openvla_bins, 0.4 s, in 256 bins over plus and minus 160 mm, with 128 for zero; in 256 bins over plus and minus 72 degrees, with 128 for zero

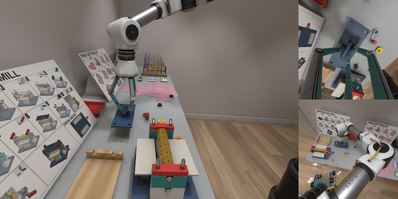R -90 46 615, -5 92 38, 100 4 3, 6, tips 0 -18 198, 4 3 199, -4 3 198. Base. Camera 364, 5 -92 -38

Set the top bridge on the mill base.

135 97 105 128 128 128 21 128 128 128 128 128 128 128 128 128 128 128 128
